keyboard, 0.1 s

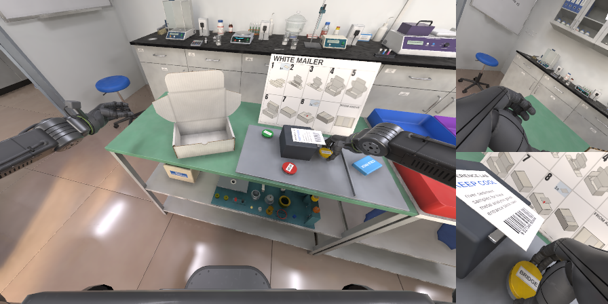R 390 450 395, -10 99 3, 16 -1 99, 43, tips 12 12 104, 18 69 105, 3 66 105, -10 62 102, -23 64 92. L -363 307 479, 75 30 59, 62 -2 -78, 53, tips 13 -6 104, 18 -72 105, 3 -72 105, -10 -72 102, -23 -74 92. Base. Head 0 48. Camera 1274, 0 75 67, 100 0 0

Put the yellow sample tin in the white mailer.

R> d1 r16 s5 x15 L> x1
